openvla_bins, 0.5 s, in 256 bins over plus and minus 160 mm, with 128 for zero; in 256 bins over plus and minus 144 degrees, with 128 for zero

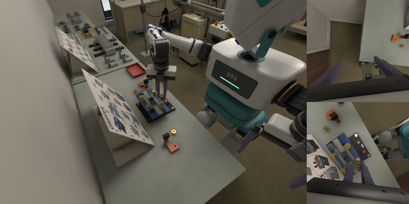R 43 -36 750, 5 68 73, 98 11 -17, 21. L 324 180 418, 5 68 73, -70 -50 51, 128. Base. Camera 651, -5 -68 -73

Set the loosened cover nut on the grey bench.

146 151 95 130 158 159 0 128 128 128 128 128 128 255 128 128 128
